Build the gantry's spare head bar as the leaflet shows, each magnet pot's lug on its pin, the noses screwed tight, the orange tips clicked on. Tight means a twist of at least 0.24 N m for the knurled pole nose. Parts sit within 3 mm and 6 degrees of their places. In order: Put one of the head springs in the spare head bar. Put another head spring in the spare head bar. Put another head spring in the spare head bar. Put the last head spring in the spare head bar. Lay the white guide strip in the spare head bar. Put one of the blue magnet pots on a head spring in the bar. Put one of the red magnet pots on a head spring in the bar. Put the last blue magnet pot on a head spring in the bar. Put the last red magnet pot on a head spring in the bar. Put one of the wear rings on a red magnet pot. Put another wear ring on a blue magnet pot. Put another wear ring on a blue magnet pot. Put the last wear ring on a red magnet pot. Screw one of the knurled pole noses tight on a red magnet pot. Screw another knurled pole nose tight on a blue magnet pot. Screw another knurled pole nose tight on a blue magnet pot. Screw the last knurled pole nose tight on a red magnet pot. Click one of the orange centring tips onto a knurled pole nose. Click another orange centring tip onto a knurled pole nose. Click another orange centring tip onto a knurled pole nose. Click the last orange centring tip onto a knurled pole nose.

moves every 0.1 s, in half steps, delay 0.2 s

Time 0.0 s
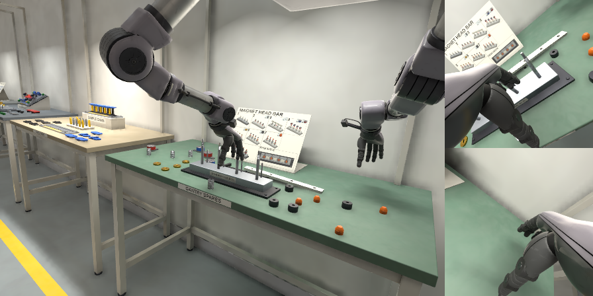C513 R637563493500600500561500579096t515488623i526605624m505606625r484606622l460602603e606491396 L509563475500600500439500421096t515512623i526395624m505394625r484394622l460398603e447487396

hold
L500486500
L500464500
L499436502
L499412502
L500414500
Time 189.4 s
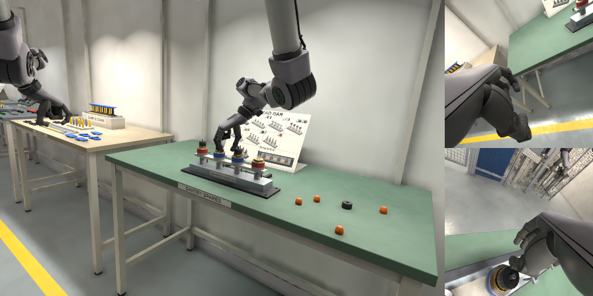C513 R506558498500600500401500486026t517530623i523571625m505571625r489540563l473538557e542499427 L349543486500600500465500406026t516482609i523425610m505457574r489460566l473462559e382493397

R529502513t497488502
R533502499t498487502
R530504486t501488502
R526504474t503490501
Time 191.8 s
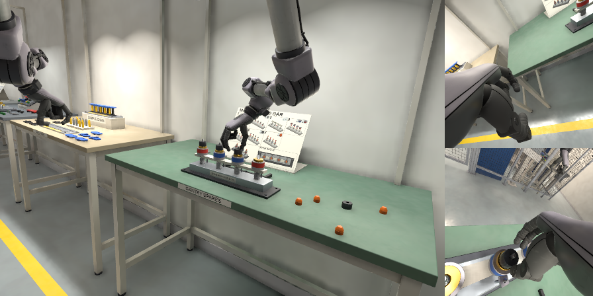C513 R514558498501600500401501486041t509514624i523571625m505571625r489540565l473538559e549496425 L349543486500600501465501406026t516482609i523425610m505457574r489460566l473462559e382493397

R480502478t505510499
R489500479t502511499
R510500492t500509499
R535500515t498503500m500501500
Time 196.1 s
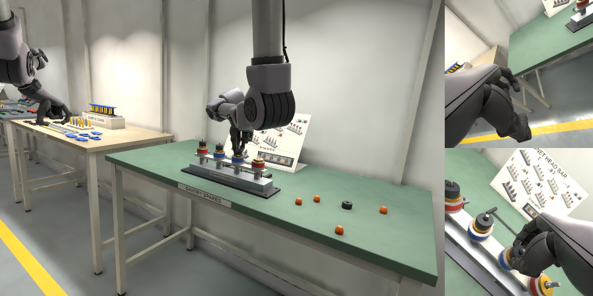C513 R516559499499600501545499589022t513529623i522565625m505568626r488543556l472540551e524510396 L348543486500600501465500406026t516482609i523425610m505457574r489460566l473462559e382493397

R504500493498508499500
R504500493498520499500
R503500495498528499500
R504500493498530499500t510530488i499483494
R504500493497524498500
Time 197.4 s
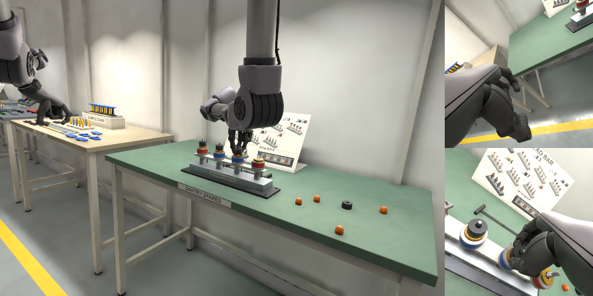C513 R516559499499600501568500574022t514529623i522564625m505569626r488543556l472540551e518510400 L349543486500600501465501406026t516482609i523425610m505457574r489460566l473462559e382493397

Rt500512496i499493498m500488496
Rt494495501i500501500m500499500
R506498487i500502500m500501500
Rt494495500i500502500
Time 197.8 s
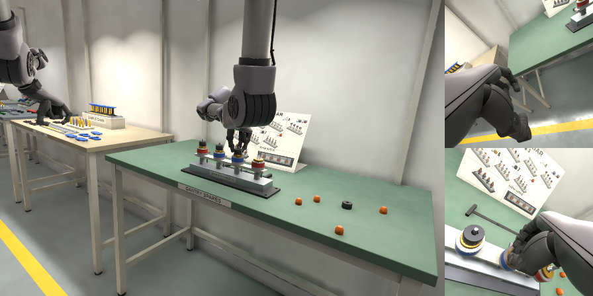C513 R515559500499600501574500567019t520533623i522563625m505570626r488543556l472540551e516510402 L348542486500600501465501406026t516482609i523425610m505457574r489460566l473462559e382493397

R504500490t496497500m500499499
Ri500499500m500500499
Rt499495500i500503500m500503499
R503500495498502499500t500491501i501507500m500507499r500498505l500499504
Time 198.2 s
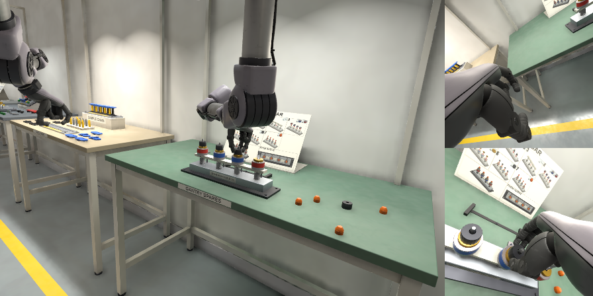C513 R516558499500600501574500567028t514527623i522568625m505572626r488543556l472540551e516510402 L349543486500600501465501406026t516482609i523425610m505457574r489460566l473462559e382493397

R502500497t501492501i501508500r500499505
Ri501507500m500502500r500499505l500499505
R499488502i500502500m500498500r500499505l500499504
R498464499i500499500r500499505l500499504
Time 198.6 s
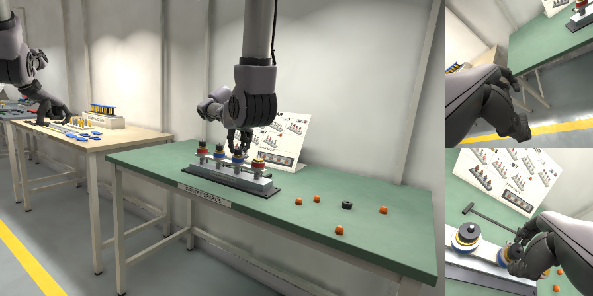C513 R516559498500600500575500566043t515519624i523576625m505578625r488542560l473539555e516510402 L349543486500600500465500406026t516482609i523425610m505457574r489460566l473462559e382493397

R510434495r500499504l500499503
R530412486500502500500
R563426471t500499500i500501500m500501500
R595470453i500501500
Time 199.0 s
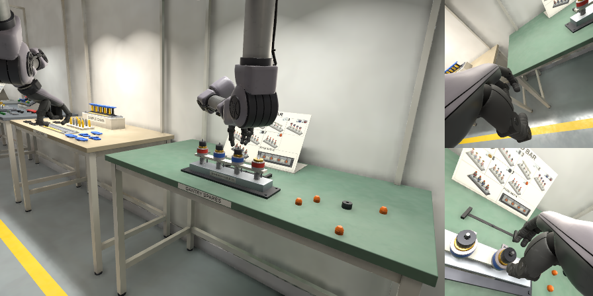C513 R518547497500600500575500566042t515518624i523576625m505576625r489540566l473538559e518510401 L349543486500600500465500406026t516482609i523425610m505457574r489460566l473462559e382493397

R616518442497502501500
R621542438
R617550443500504500500
R616554442
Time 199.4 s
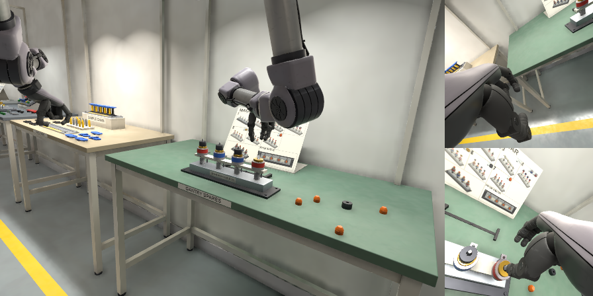C513 R540547487500600500576500565044t515518624i523576625m505577625r489540566l473538559e546504392 L349543486500600500465500406026t516482609i523425610m505457574r489460566l473462559e382493397

R619554442
R620554440500502500500
R615554444500504500500
R614556441
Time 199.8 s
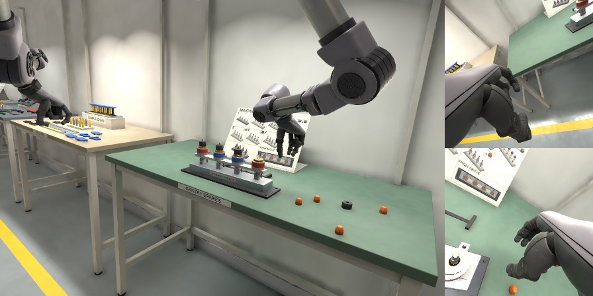C513 R564558475500600500577500564044t515518624i523576625m505577625r489540566l473538559e572487384 L349543486500600500465500406026t516482609i523425610m505457574r489460566l473462559e382493397

R616554442500502500500
R617554441500502500500
R615552444
R606548446500502500500
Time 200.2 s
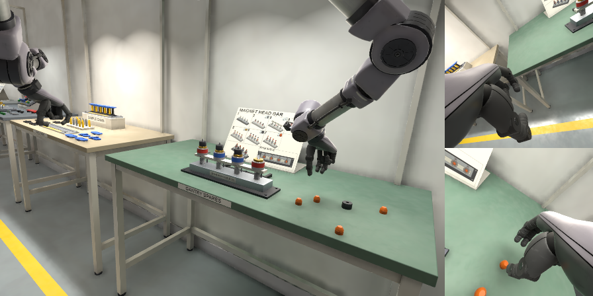C513 R588569463500600500578501562044t515518624i523576625m505577625r489540566l473538559e583474382 L349543486500600500465500406026t516482609i523425610m505457574r489460566l473462559e382493397

R587540455
R559528469501502498500
R532516482
R513506494
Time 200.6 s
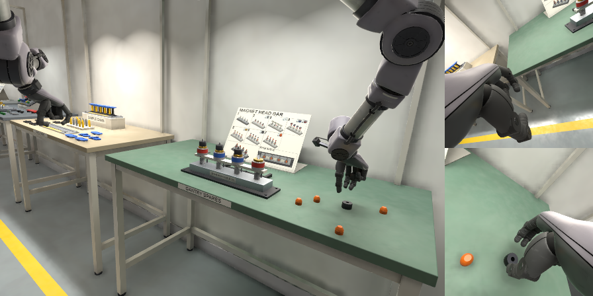C513 R606578454499600500579501561044t515518624i523576625m505577625r489540566l473538559e583473380 L349543486500600500465500406026t516482609i523425610m505457574r489460566l473462559e382493397

hold
hold
R500500500
R500510500
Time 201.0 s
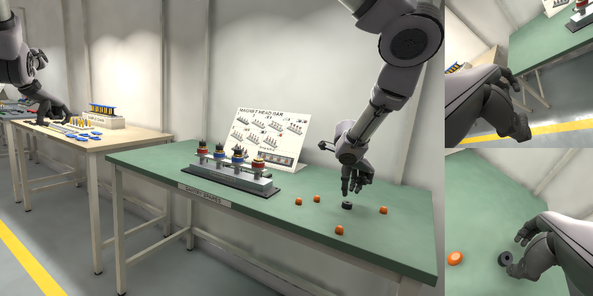C513 R608578453500600500579500561044t515518624i523576625m505577625r489540566l473538559e583473380 L349543486500600500465500406026t516482609i523425610m505457574r489460566l473462559e382493397

R499524502
R497538501t500504500i500496500m500496500
R498544499t500505500i500495500m500493500
R498542499t500505500i500495500m500495500
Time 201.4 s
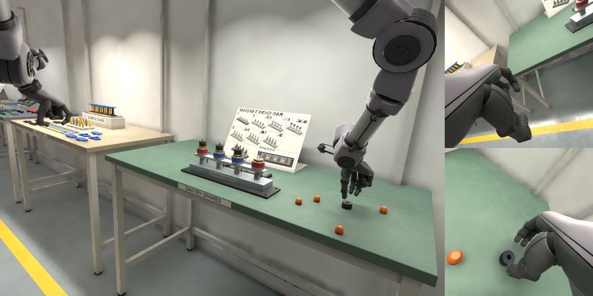C513 R608583453500600500579500561043t515518624i523576625m505576625r489540566l473538559e579478380 L349543486500600500465500406026t516482609i523425610m505457574r489460566l473462559e382493397

R500532500t500505500i500495500m500495500
R500518500t500504500i500495500m500495500
R500508500t500504500m500496500
Rt501508498i500496499m500496498
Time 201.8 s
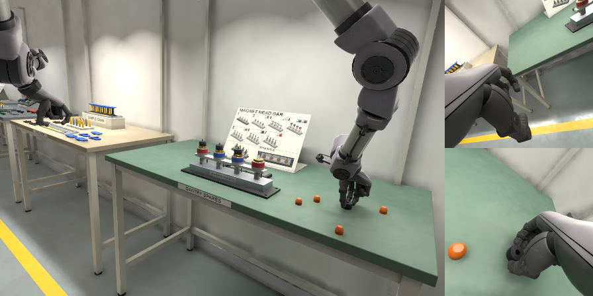C513 R608590453500600500579500561029t515524624i522569625m505569625r489540566l473538559e574485382 L349543486500600500465500406026t516482609i523425610m505457574r489460566l473462559e382493397

Rt502517495i499492498m500493497r500500497l500500498
Rt502521493i499489497m500491496
R499486502500496500500t502517495i499490497m500492497r500500497l500500497
R495462504500488500500i499489497r500500497
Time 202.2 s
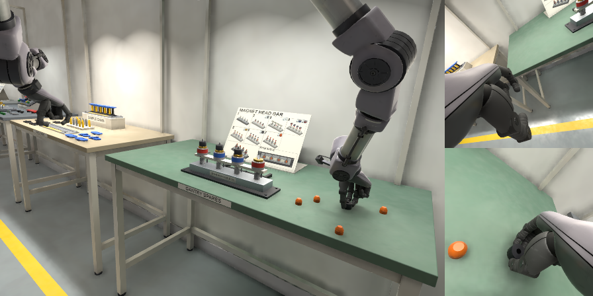C513 R607590453500600500579500561024t515528624i522568625m505566625r489540564l473538558e573485382 L349543486500600500465500406026t516482609i523425610m505457574r489460566l473462559e382493397

R477438511500472500500t501516496l500500498
R444418526500454500500t501515496i499490498m500492498r500500497l500500498
R410416538500440500500t501514496i499491498m500493498r500501497l500500498
R392422546499434502500t502513496i499492498m500494498l500501498
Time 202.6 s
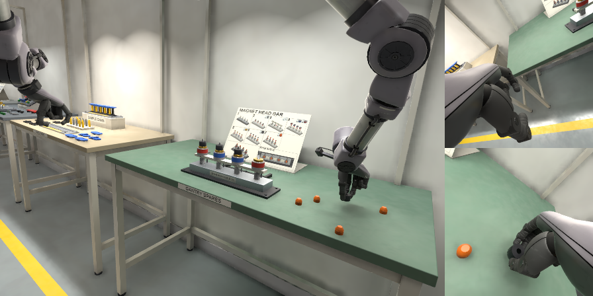C513 R602578456501600500566500575024t514527624i522567625m505566625r489540560l473538555e583473379 L349543486500600500465500406026t516482609i523425610m505457574r489460566l473462559e382493397

R382430549499430502500t501511497i500494498m500495498r500501497l500501498
R380436553499430502500t501509498i500495499m500496499r500501498l500501498
R376436555499428502500t501508498m500497499r500501498l500501498
R376436555501430503500t501509498i500494499m500496499r500501499
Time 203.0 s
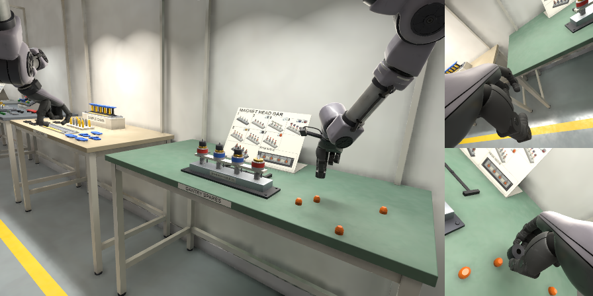C513 R579564465501600500525500597024t515527624i522567625m505566625r488542557l473539553e591460385 L349543486500600500465500406026t516482609i523425610m505457574r489460566l473462559e382493397

R383438552501432503500l500501499
R386438551500434500500l500501499
R397448549500440500500t501508499i500495499m500497499
R410464543500450500500t501507499
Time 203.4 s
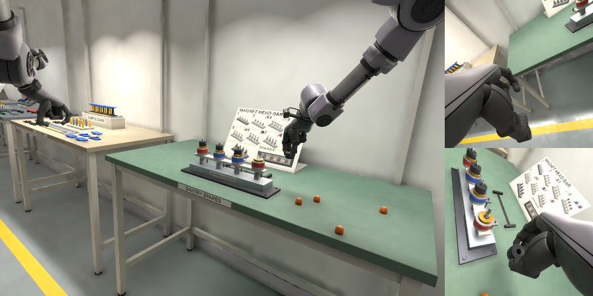C513 R555551476501600500477501597025t515527624i522567626m505566625r488543556l472540551e594453397 L349543486500600500465500406026t516482609i523425610m505457574r489460566l473462559e382493397

R422480534502458501500
R434494527500462500500t501505499i500497499m500498499l500500501
R455512519500468500500t501504499m500499499r500500501
R472524511500476500500t501503499i500498499r500499503l500499502
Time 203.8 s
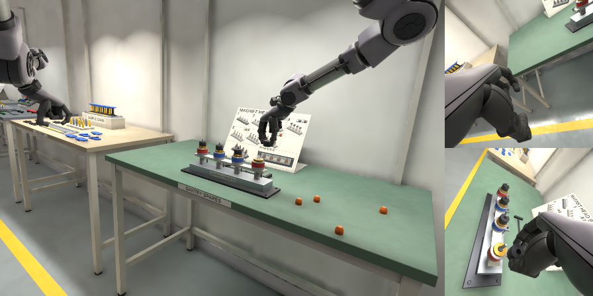C513 R539546483501600500448500585025t515526624i522567626m505566625r488543556l472540551e590463399 L349543486500600500465500406026t516482609i523425610m505457574r489460566l473462559e382493397

Rt500504499i500497499m500499500l500499502
R497506501t500508498i500495499m500497499
R502500501500500500500t501513497i499493499m500495499r500500499
Rt502515496i499492498m500494498l500501499
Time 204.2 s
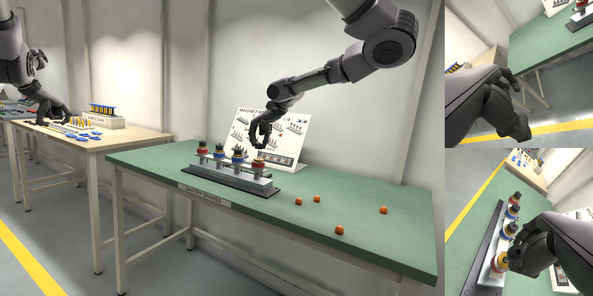C513 R535549484501600500439500579026t515526624i522567625m505566625r488542559l472539553e585472398 L349543486500600500465500406026t516482609i523425610m505457574r489460566l473462559e382493397

Rm500494498r500501498l500501498
R503500499t501511497m500495498
R503506499t501510498i499493499r500501499
R503514499
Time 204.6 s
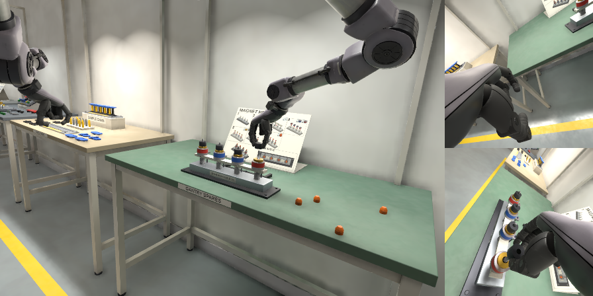C513 R535549484500600500439500579024t515527624i522567625m505566625r488543557l472540551e585472398 L349543486500600500465500406026t516482609i523425610m505457574r489460566l473462559e382493397

R502520501t501510498m500496499
R500520500500504500500t501509498i500495498m500497499
R500520500500512500500t501506499i500496499m500498500
R500520500500528500500t501505499i500497499m500499500r500499501l500500501
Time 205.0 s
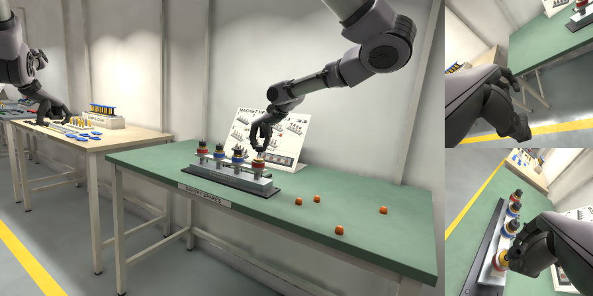C513 R535553485500600500440500580025t515527624i522567626m505566625r488543556l472540551e582476396 L349543486500600500465500406026t516482609i523425610m505457574r489460566l473462559e382493397

R500518500500552500500r500499502l500499501
R498516499500566500500t500503499i500497499r500499501
R498514499500560500500t500501500i500499500m500499500r500501499l500500499
R498510499501544498500t500499500i500499500m500500499
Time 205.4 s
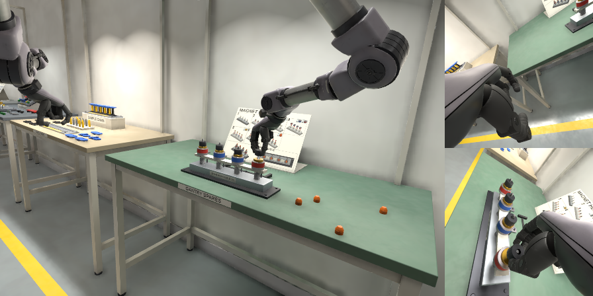C513 R535557484500600499467500595026t515526624i522568626m505567626r488542558l472539552e573486389 L349543486500600500465500406026t516482609i523425610m505457574r489460566l473462559e382493397

R500504500501522498500i500501500m500501500
Rt500499500
Rt500499500i500501500m500501500
Rt500497500i500503500m500503500
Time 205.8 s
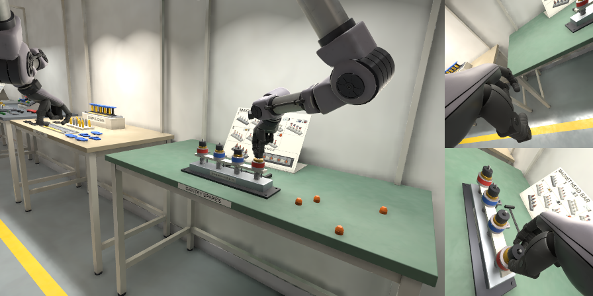C513 R535558485500600500487500599028t515525624i522569626m505568626r488543556l472540551e567492386 L349543486500600500465500406026t516482609i523425610m505457574r489460566l473462559e382493397

hold
R493498507r500499501l500500501
R479494522r500498505l500499504
R471492531r500497507l501498505
R473494533r500499505l500498505
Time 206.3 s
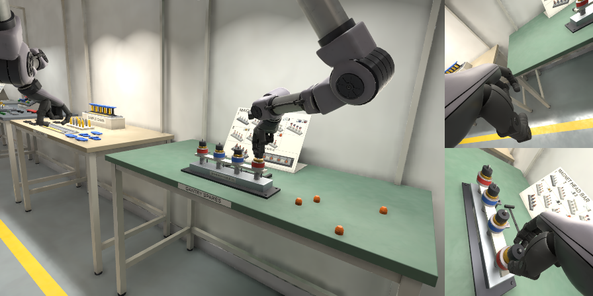C513 R534558485500600500487500599034t514522624i523572626m505571626r488543557l472540552e564493387 L349543486500600500465500406026t516482609i523425610m505457574r489460566l473462559e382493397

R485498531t501507500r500500503
R499498532t501510499r500500501
R514498527t500511499
R527498521t498509499
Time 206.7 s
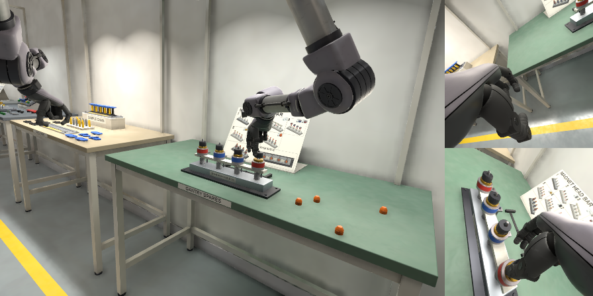C513 R530557491500600500487500599040t517516625i523572626m505571626r489541563l473538557e559497391 L349543486500600500465500406026t516482609i523425610m505457574r489460566l473462559e382493397

R535500512t495506499
R538500503t494501500
R534502491t494497500
R527504479t495494501
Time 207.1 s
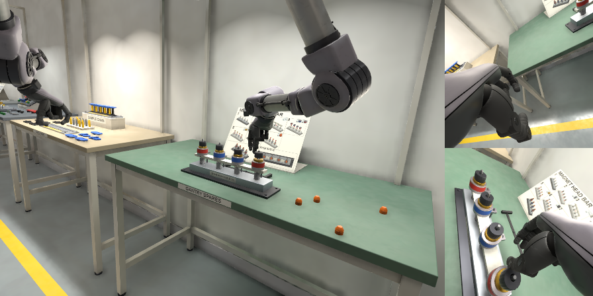C513 R534557495500600500487500599026t518530623i523572626m505571626r489540564l473538557e563495394 L349543486500600501465501406026t516482609i523425610m505457574r489460566l473462559e382493397

R517504473t496492501
R505504470t498489501
R489504472t500488502
R475504475t502488502
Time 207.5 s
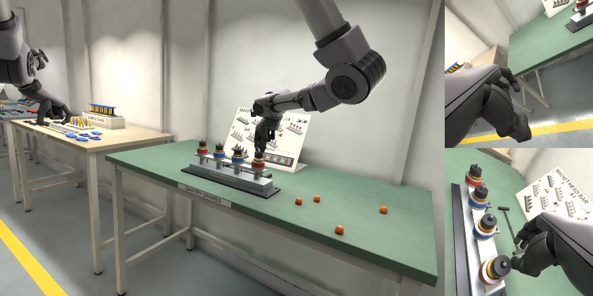C513 R539557492500600500487500599026t512531623i523572626m505571626r489540564l473538557e568491392 L349543486500600501465501406026t516482609i523425610m505457574r489460566l473462559e382493397

R469504485t504491501
R464502497t507496501
R466500509t507502500
R474498519t506506500
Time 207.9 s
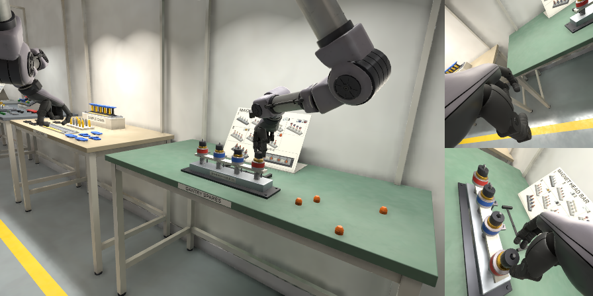C513 R535557488500600500487500599042t510514625i523572626m505571626r489540564l473538557e564494388 L349543486500600500465500406026t516482609i523425610m505457574r489460566l473462559e382493397

R486498527t504509500
R499498528t502510499
R512498526t500511499
R524500522t498511499
